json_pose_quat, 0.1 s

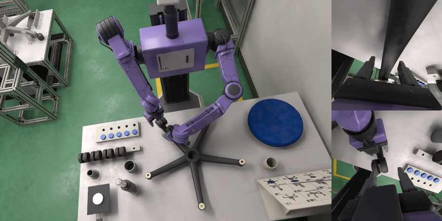R 388 -156 190, 0 0 -100, 55 -84 0, 61. L 411 -106 49, -44 -33 -83, 59 -80 0, 64. Base. Camera 862 -68 1211, -45 -3 -89, 13 99 -9
{"right": {"position": [0.388, -0.156, 0.190], "rotation": [0.001, -0.959, -0.285, -0.002], "gripper": 0.061}, "left": {"position": [0.411, -0.106, 0.049], "rotation": [0.093, 0.909, 0.299, -0.275], "gripper": 0.064}, "base": [0.000, 0.000, 0.000]}

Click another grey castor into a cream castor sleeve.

{"right": {"position": [0.450, -0.186, 0.211], "rotation": [-0.002, -0.975, -0.221, 0.001], "gripper": 0.071}, "left": {"position": [0.430, -0.080, 0.090], "rotation": [0.076, 0.922, 0.256, -0.282]}}
